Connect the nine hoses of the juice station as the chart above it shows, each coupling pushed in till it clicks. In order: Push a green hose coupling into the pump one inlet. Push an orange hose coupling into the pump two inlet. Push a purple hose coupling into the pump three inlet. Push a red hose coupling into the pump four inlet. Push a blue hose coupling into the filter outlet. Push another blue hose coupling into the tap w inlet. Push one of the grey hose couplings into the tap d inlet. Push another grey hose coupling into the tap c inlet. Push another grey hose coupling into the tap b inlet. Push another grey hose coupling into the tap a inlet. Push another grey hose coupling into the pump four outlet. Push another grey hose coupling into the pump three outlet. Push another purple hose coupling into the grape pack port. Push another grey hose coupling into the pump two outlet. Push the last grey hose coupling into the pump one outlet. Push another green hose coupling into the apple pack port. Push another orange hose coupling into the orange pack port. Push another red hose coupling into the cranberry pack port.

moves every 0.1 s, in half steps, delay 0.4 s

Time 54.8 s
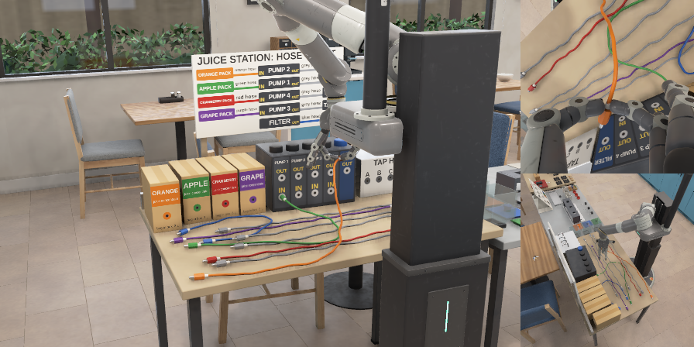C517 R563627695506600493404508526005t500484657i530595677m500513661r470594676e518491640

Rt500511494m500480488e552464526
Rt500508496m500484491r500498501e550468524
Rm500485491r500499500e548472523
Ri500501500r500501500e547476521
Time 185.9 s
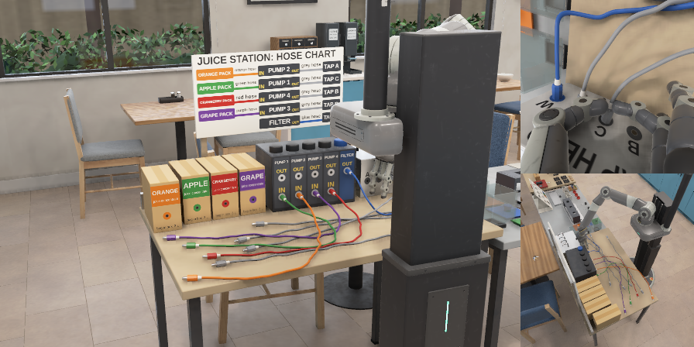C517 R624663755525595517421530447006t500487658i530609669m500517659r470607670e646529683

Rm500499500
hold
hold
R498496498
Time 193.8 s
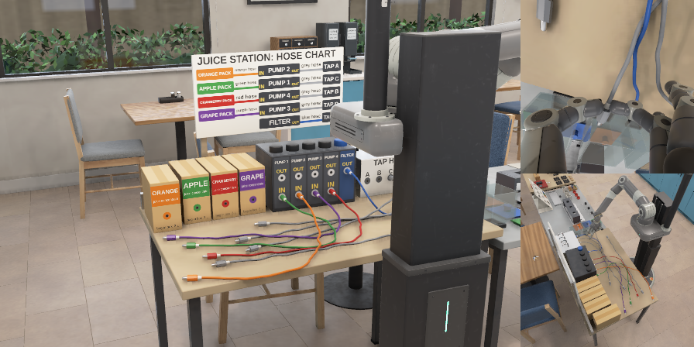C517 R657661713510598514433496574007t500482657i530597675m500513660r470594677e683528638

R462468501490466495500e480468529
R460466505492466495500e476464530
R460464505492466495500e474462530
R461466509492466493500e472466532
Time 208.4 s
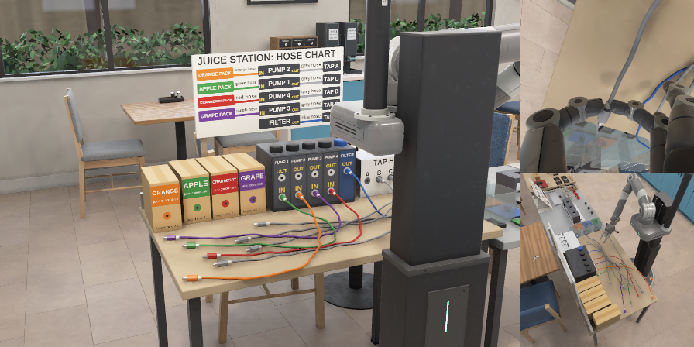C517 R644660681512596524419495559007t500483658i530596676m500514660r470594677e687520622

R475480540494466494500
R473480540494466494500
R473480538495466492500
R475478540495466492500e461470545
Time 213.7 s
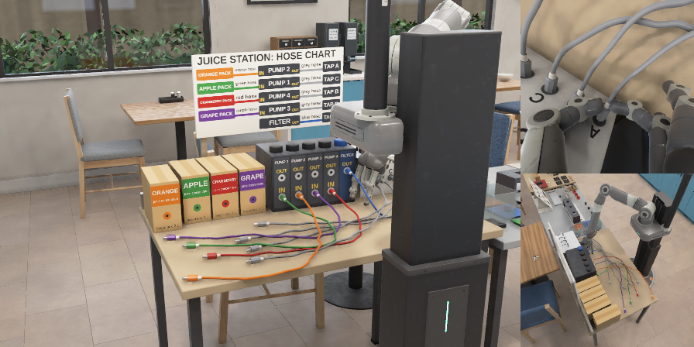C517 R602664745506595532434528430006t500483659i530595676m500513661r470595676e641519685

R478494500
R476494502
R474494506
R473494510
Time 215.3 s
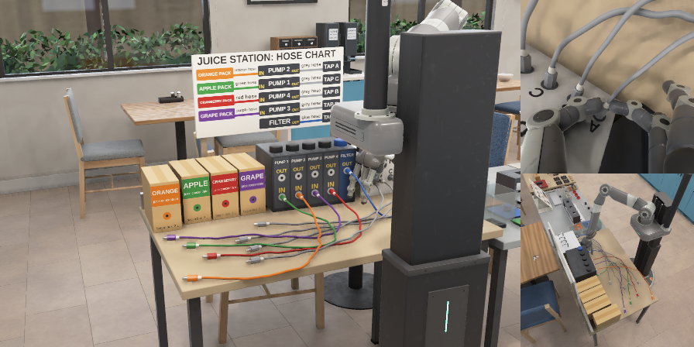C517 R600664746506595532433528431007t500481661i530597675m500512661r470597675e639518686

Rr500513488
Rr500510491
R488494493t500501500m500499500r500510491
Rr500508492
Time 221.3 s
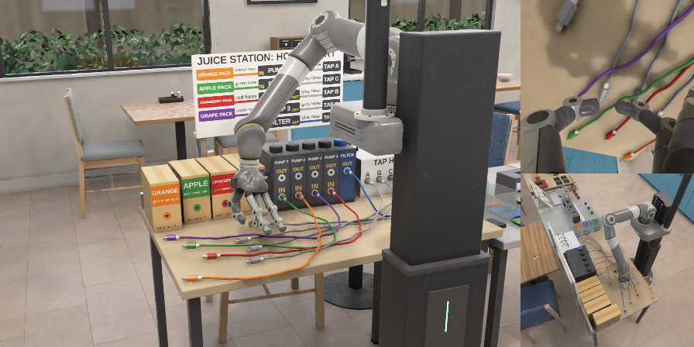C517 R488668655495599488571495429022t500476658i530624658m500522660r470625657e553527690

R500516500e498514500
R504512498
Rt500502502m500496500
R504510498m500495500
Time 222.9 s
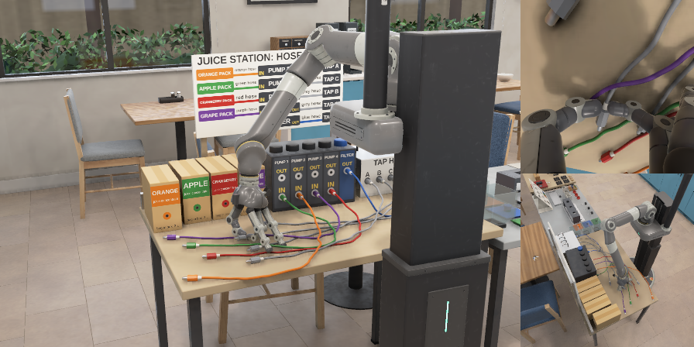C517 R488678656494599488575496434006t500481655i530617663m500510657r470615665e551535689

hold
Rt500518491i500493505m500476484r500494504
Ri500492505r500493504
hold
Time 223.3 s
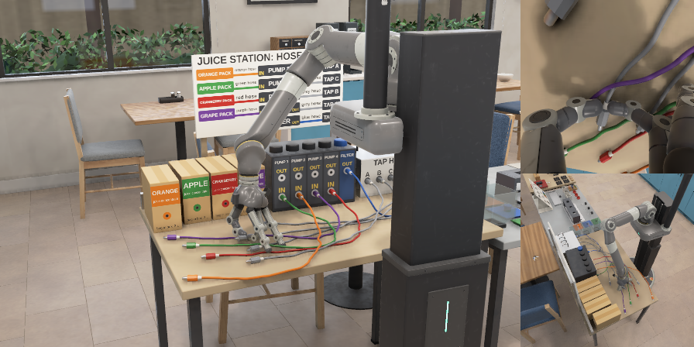C517 R488678655495599488575495434005t500481656i530615666m500510658r470612668e551535689

hold
Ri500492505r500492505
hold
R502506500
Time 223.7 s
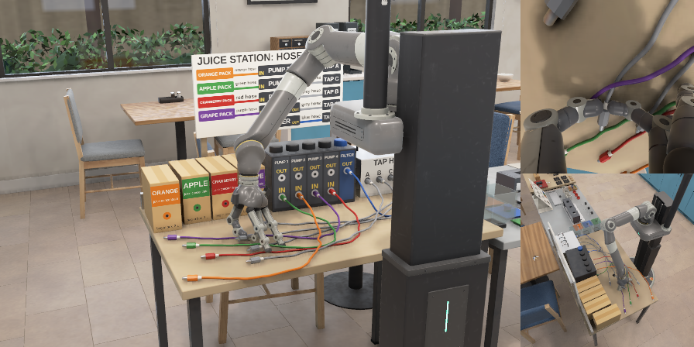C517 R488678655496599487575495434005t500482657i530612667m500510658r470609669e551536689

R502498500
R502484502502502502500i500492505m500475484r500494503
R504468504t500517490i500492505
R511450509502506502500t500518490i500493504r500497502
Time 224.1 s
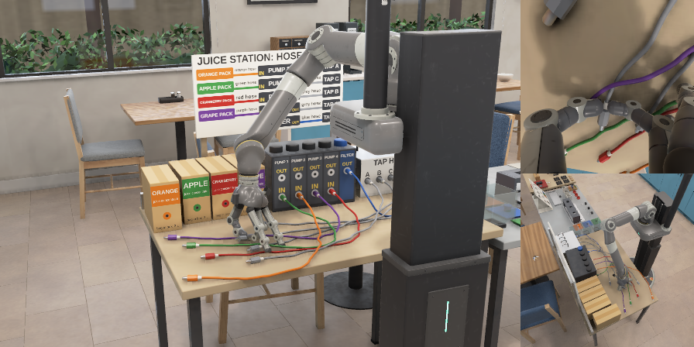C517 R488678655496599487575494434005t500482657i530611667m500510658r470608670e551536689

R519438511502512500500m500475483r500495502
R529430518504520500500e540438507
R536426525504524500500t500518489i500498501m500474483r500498501
R544426531502528498500r500497501
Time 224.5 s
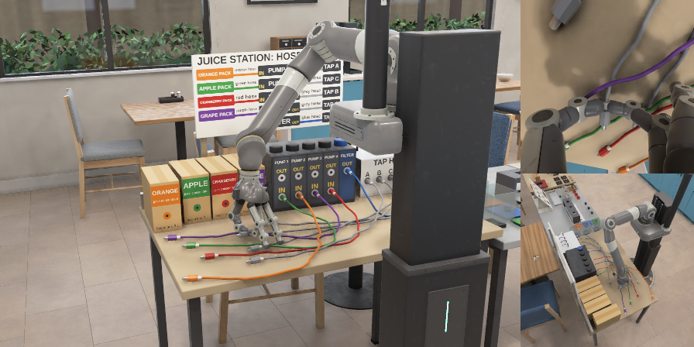C517 R489673656495599488574495433003t500483658i530603673m500510659r470601673e552532690

R548430533502532498500
R550438534504536498500t500517489i500498500m500474482
R550444534504536498500e559444494
R548454533504534498500i500498501e555454494
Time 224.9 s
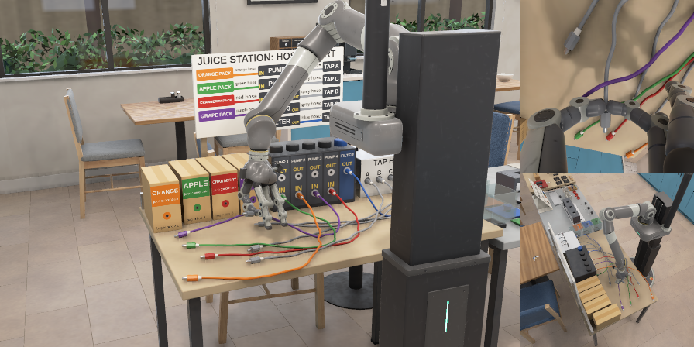C517 R497655661493599492560498420000t500485658i530599675m500509659r470597676e564513691

R546464533504534498500i500498501e545460491
R542474529504534496500e537466491
R542482527504534496500
R542486527504534496500
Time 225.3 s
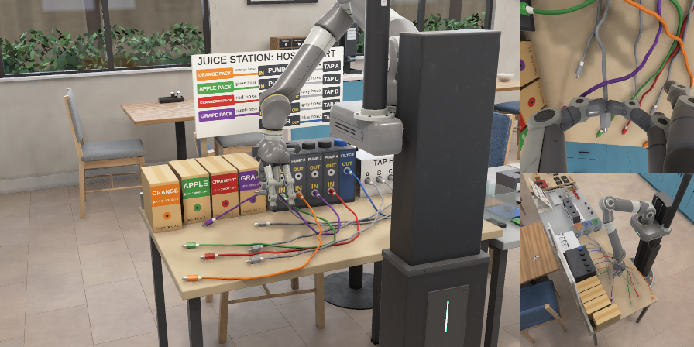C517 R508643669492600497536501407000t500485658i530597675m500509660r470594676e577500690

R540488527504534496500
R540492527502534496500
R540494531502534496500
R540494529504534496500
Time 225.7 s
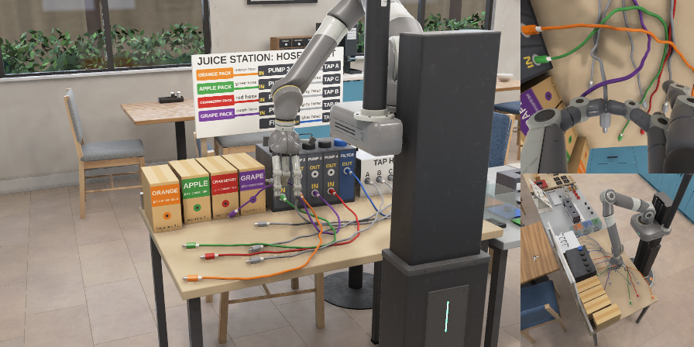C517 R516638675493600502514503401000t500485658i530595676m500509660r470594676e583495688

R540494527504536496500e522488496
R538494527502536494500e524496500
R538494527502534494500
R538496527502534496500
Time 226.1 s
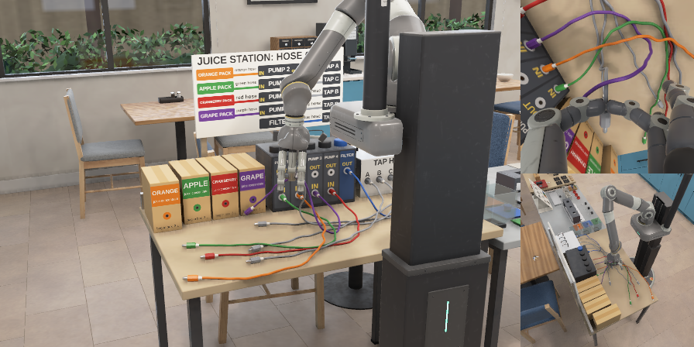C517 R525636681496600506487505401000t500485658i530595676m500509660r470594676e589491686

R540496529502534496500
R544498533502534494500
R550502538502534494500
R559510542500534494500
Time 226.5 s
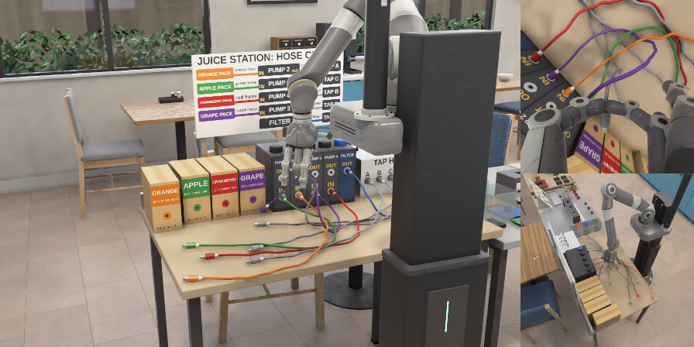C517 R534635687501600508461508408000t500485658i530595676m500509660r470594676e594489685

R569520545500534494500e538514507
R573526547500532494500e539522509
R571530549500530496500
R561532550500528496500
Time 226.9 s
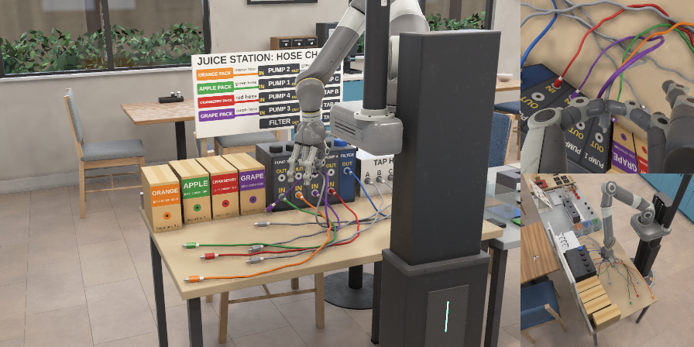C517 R546635696508599508436511424000t500486658i530595676m500509660r470594676e600488685

R549530548500524496500
R531528544500516498500
R517526541502510498500
R506522534
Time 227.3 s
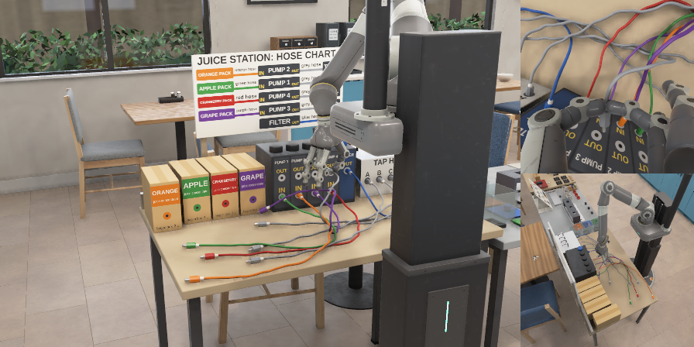C517 R562642707513599505420514442000t500486658i530595676m500509660r470594676e608493687

R496516526
R495510518500500500500t500516491i500498501m500476484r500499500
R497506512t500512493i500496502m500481488r500496501
R498504506t500509495i500495502m500485492r500496502
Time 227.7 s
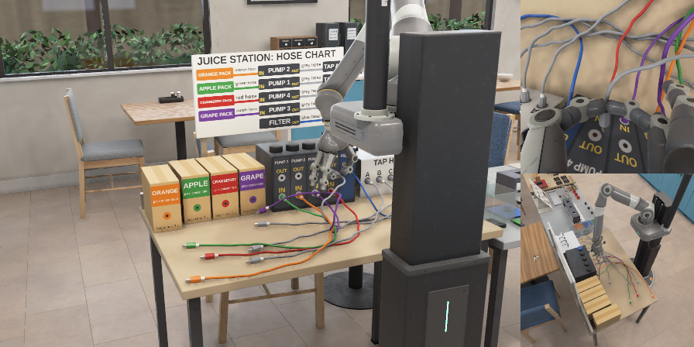C517 R566647715515599504415515449000t500486658i530595676m500509660r470594676e609498689

Ri500498501m500486492r500499501
Ri500501499r500502500
Ri500502499
hold
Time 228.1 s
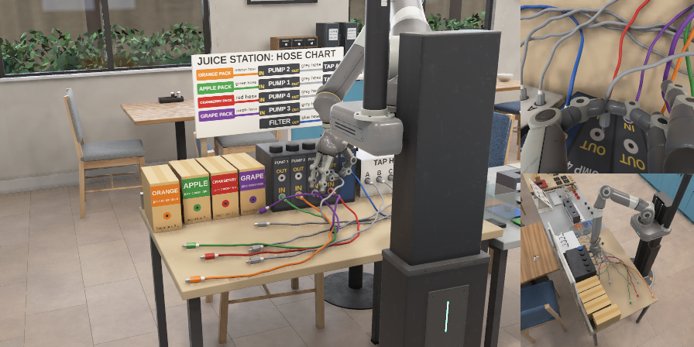C517 R566650719515599504415515449000t500486658i530592678m500509660r470591677e608502691

Ri500502499r500501499
R500500502502506500500e508502501
R500498504502516500500
R500498506504522500500t500510494m500484490r500501499
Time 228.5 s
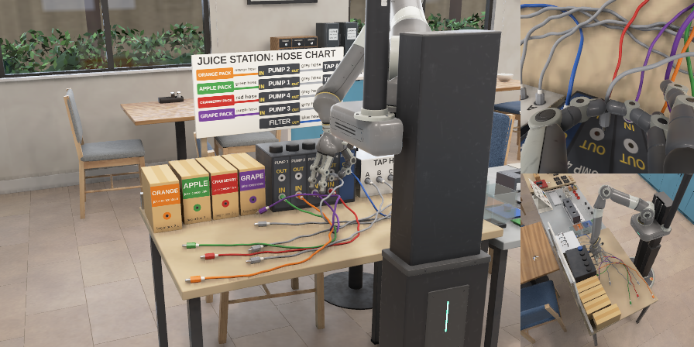C517 R566650719515599504415515449000t500486658i530592677m500509661r470593677e608502691

R499500508504524500500t500512493m500481488
R497502508502516500500t500513492m500479486r500501500
R497504508502506500500t500515491m500476484
R499504508t500516489m500474481
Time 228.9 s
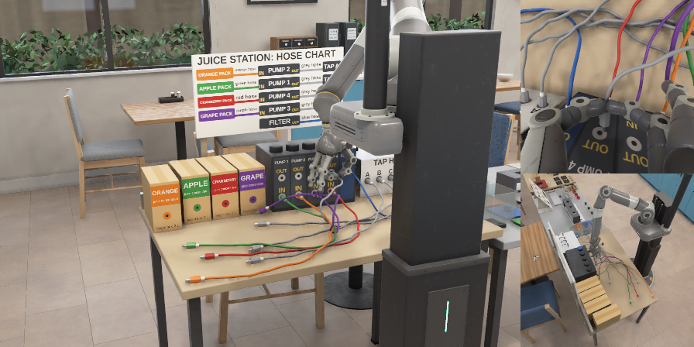C517 R565649719515599504411515456000t500486658i530594676m500509660r470594677e609502691

R497504508t500518489m500472480
R496500506500498502500t500516490m500475483r500499500
R496496506502496502500t500513493i500497501m500480487r500496501
R496494506504494502500t500513492i500498501r500498501
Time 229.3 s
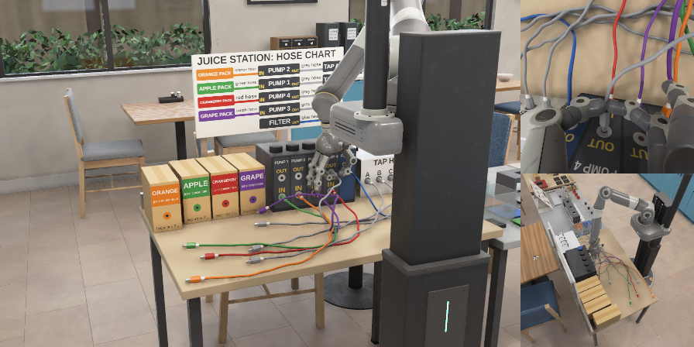C517 R565650721515599505407516466000t500486658i530594676m500509661r470595676e608503691

R493492508504494502500t500515491i500500501m500477484r500501500
R493492508504494502500t500516489i500501500m500474482
R493492510504494500500t500518488i500501499m500472479
R496494506504496500500
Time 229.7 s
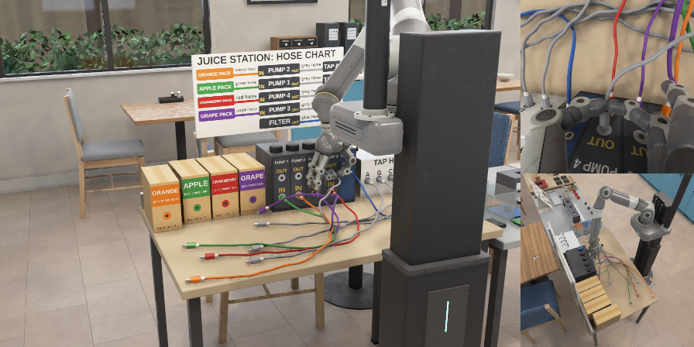C517 R565650722514599506408515464000t500486659i530592677m500509661r470592677e608503691

Rt500519487m500471478
R494494506
hold
hold
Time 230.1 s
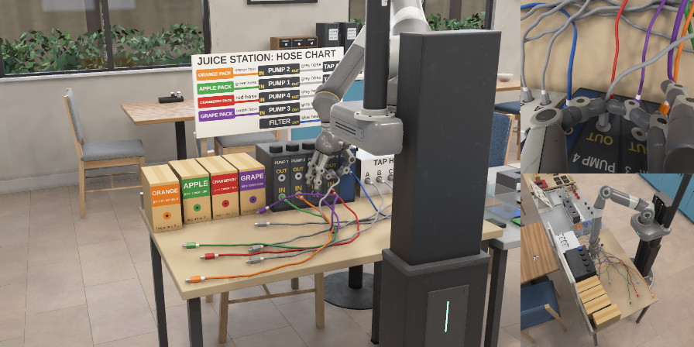C517 R564649723513599508409515462000t500486659i530593677m500509661r470594677e608502691

hold
R493492508
R491490511
R491490513
R491492515
R491494517
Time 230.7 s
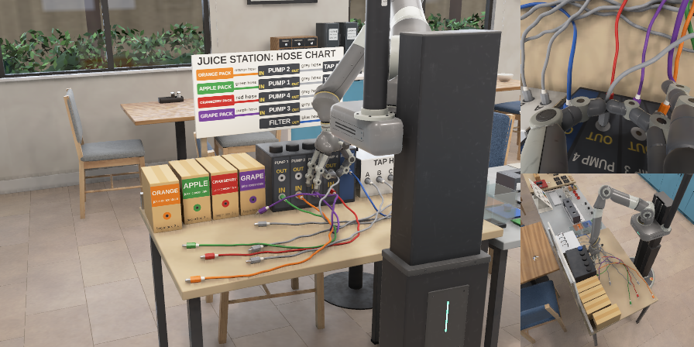C517 R564649723513599508409515462000t500486659i530594676m500509661r470594677e608502691

R491492519
R491492517
hold
R493494516
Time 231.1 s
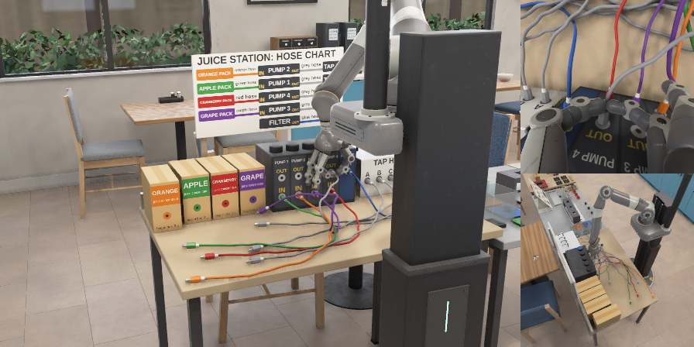C517 R563648723513599508409515462000t500486659i530594676m500509661r470594677e608502691

hold
hold
R493494510
R494492506i500501500m500471478r500501499
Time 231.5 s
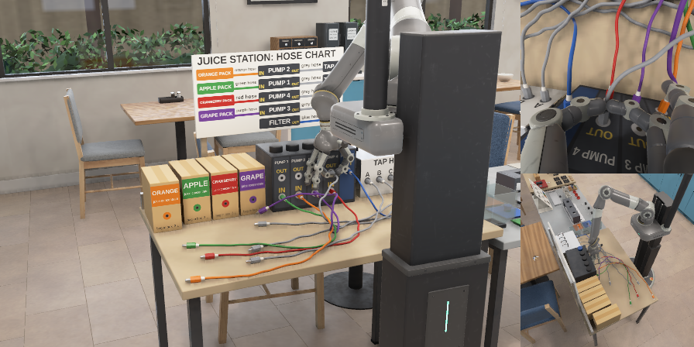C517 R563648724513599508409515462000t500486659i530594676m500509662r470594677e607502691

Rt500512491i500509496m500481485r500508496
Rt500500496i500517491m500499494r500517491
Rt500490498i500520488m500513498r500526484
R496494506t500488498i500516489m500516499r500521485
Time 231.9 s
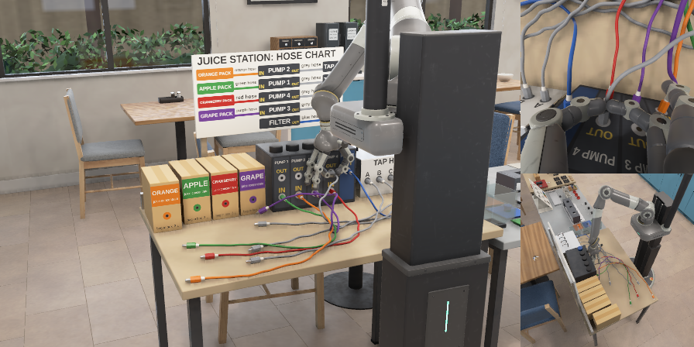C517 R563648724513599508409515462000t500486660i530594676m500509662r470594677e607502691

Rt500488500i500514490r500514489
Rt500491500i500509493m500506501
Rt500496501i500506495
Rt500501500
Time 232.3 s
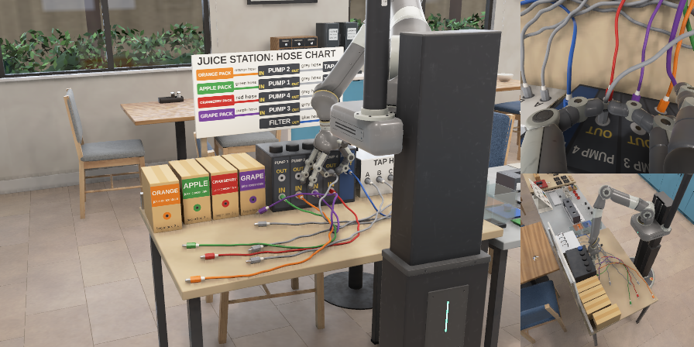C517 R563648724513599509409515461015t500479657i530614665m500518659r470619662e607501691

Ri500504496r500501499
Rr500499500
hold
hold
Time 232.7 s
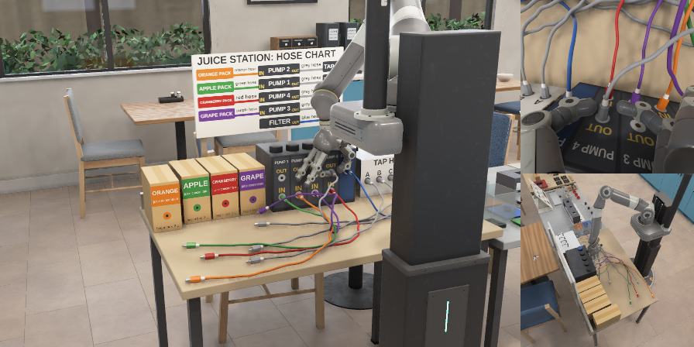C517 R562647725513599509409515461029t500472657i530622660m500524660r470625656e607501691

R500494500r500501500
R500488498
R501480490e511486493
R503472482
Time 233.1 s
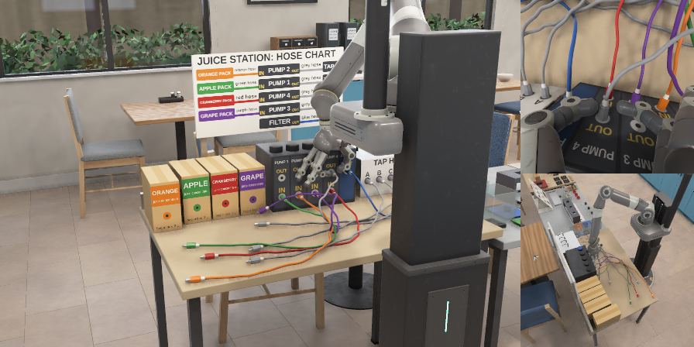C517 R563647725513599509409515461027t500474657i530622660m500524660r470624657e607501691

R504462474500498500500
R500458468500494500500t500502500i500503497m500498500
R491464459500490502500t500502499i500502498m500496498r500499501
R481472457498484502500t500502500i500503497m500498500r500499500
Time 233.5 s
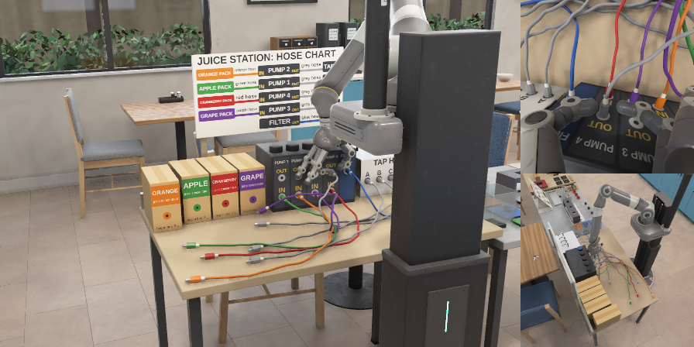C517 R563644724513599509409515461027t500474658i530622660m500524660r470625657e608499690

R471482462498478504500t500503499i500502498m500495498r500498501
R460490467500472504500t500501501i500504496m500500501r500501499
R454496471500468504500t500502499i500503497m500496499r500503498e490500501
R448500474498464506500t500500501i500505496m500502501r500505496
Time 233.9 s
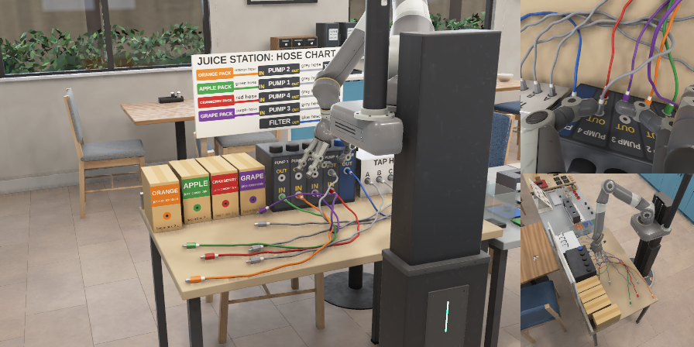C517 R561635715511599510412514454022t500475657i530621661m500521659r470624658e609489684

R450504476498464506500m500502501r500503497
R452504477498464506500
R454506477496464506500i500504496r500502498
R456508477496464504500i500503497
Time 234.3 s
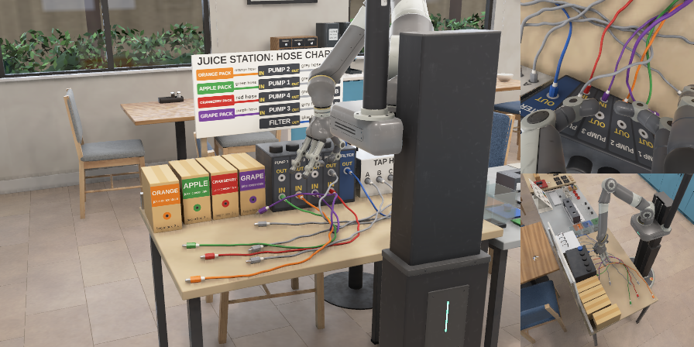C517 R551634708505599512426511434018t500477657i530620661m500519659r470623659e607488684

R457512479498466504500
R455512481498464506500i500504496e489518511
R455512481496464506500e493524514
R457512479496466504500e489524513
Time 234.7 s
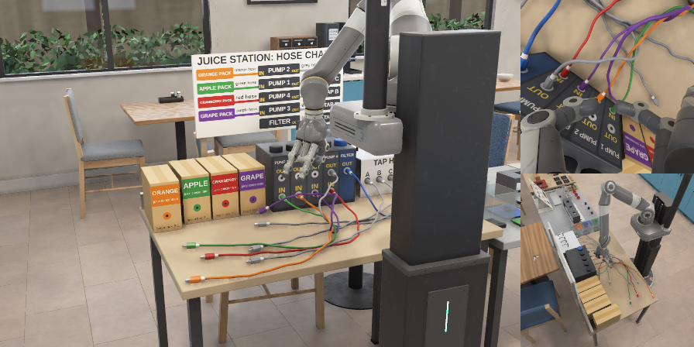C517 R541635703499600510444507418021t500476658i530622659m500521660r470622659e604489685

R457512481496464504500
R457512479496464504500
R455512479496466504500
R456516477496466504500
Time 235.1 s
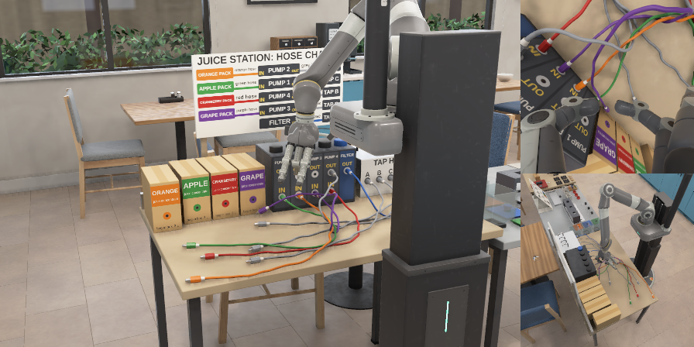C517 R531638699493600506468504405021t500476658i530622659m500521660r470623659e600494688

R454524477496468504500
R450532476496470502500
R448538476496472502500
R447542478496474502500e459554515
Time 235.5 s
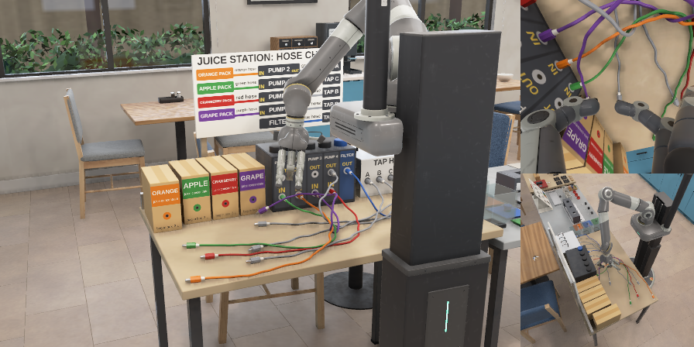C517 R522641694490600501495500400021t500476658i530622659m500521660r470623659e596499690

R453540481498480502500e461548511
R463532483498486502500e469540508
R475522488498490500500
R484514493500494500500
